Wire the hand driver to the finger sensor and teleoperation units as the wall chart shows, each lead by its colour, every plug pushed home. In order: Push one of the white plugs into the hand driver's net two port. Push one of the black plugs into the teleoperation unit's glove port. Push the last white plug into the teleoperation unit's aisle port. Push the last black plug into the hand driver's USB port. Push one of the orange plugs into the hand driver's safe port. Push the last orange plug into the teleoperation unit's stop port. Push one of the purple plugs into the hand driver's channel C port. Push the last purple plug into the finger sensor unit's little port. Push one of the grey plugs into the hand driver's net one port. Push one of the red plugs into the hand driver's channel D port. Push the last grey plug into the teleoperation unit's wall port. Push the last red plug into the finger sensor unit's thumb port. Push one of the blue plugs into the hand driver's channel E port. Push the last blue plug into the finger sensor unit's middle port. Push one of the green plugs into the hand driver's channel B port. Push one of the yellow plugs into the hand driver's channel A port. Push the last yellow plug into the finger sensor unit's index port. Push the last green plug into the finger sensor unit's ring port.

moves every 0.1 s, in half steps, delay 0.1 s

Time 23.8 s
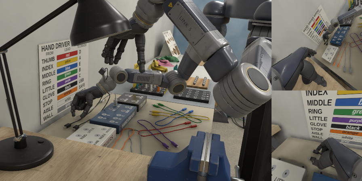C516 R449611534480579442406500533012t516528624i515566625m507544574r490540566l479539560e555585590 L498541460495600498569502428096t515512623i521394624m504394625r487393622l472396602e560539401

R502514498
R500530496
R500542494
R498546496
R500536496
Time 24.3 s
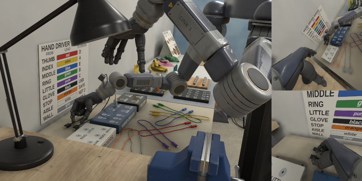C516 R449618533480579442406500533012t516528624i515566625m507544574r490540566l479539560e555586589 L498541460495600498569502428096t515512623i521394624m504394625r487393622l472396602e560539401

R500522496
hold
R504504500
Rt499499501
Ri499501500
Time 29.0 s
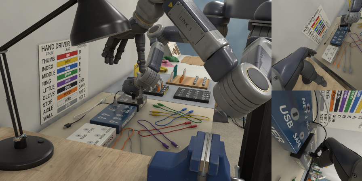C516 R505607600524559577404500529004t517533624i516560625m507544565r490542558l479541552e532535618 L498541460495600498569502428096t515512623i521394624m504394625r487393622l472396602e560539401

R502504500
R502506500
R502508500
R502508500
Rt502506498i501493498
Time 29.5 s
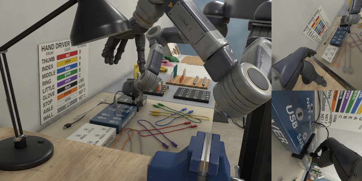C516 R505608600524558578404500529004t516534624i516560625m507544565r490542558l479541552e531536617 L498541460495600498569502428096t515512623i521394624m504394625r487393622l472396602e560539401

Rt502508498i501491498m500500499r500500499
Rt503509498i502490497m500501499l500501499
Rt503511497i502488496r500501499
Rt503513496i502487495m500501499
Rt504521492i504479491
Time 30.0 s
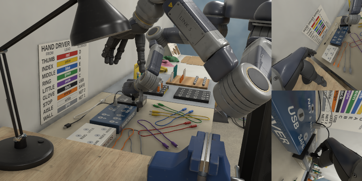C516 R505608599524558578404500529004t515534624i516560625m507545564r490543557l478542551e531537617 L498541460495600498569502428096t515512623i521394624m504394625r487393622l472396602e560539401

R504502500t505528488i505473488
R504506500i505473487
R504512500i503472486r499500499
R504514502i505472487
R504514502
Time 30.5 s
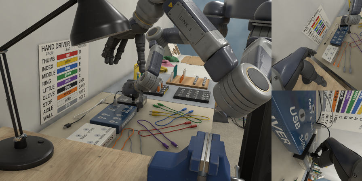C516 R505609599524558578404499529003t515535624i516559625m507545563r490543556l478542551e531538616 L498541459495600498569502428096t515512623i521394624m504394625r487393622l472396602e560539401

R506516502
R508520502
R504518502
R502518502t508526489
Rt505526489
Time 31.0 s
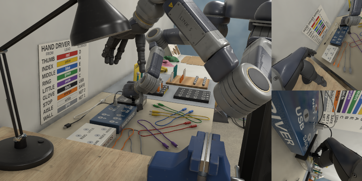C516 R505611599524557578404499529002t513535623i516560625m507545563r489543556l478542551e531539616 L498541459495600498569502428096t515512623i521394624m504394625r487393622l472396602e560539401

R502516502
R504516502
R504514504
R504514504
hold
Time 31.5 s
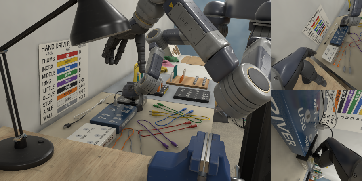C516 R505612599524557578404499530002t510536623i516560625m507545563r489543556l478542551e531539616 L498541459495600498569502428096t515512623i521394624m504394625r487393622l472396602e560540401

hold
R504510504
R502504504
R502500504e498490502
R502496504
hold
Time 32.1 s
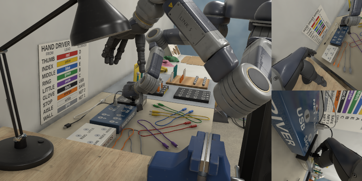C516 R505611599524558578404500529002t511535623i516560625m507545563r489543556l478542551e531538616 L498541459495600498569502428096t515512623i521394624m504394625r487393622l472396602e560540401

hold
R502498502
Rt505527489e516518509
Rt504519493i504480492m500500499l500500499e539548518
Rt502512497i502487496e555566521
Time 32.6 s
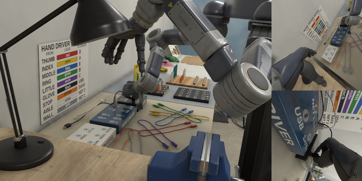C516 R505611599524558578404500529003t512535623i516560625m507545563r489543556l478542551e535543618 L498541460495600498569502428096t515512623i521394624m504394625r487393622l472396602e560539401

Re559572515
Rt502515495i501484494e562572507
Rt503519493i503481492e562570499
Rt504522492i504478491e563568491
Rt503519493i503481493e563568483
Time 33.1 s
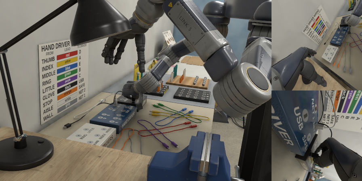C516 R505611599524558578405500530003t512534624i516559625m507545562r489543556l478542550e549559620 L498541460495600498569502428096t515512623i521394624m504394625r487393622l472396602e560539401

R502500500500500500500t503521492i503479491e563566475
R502502500t503524490i502476489e562564467
Rt503526488i502473487e562560459
Rt503527488i500472487e563558451
Ri503472486e561554445
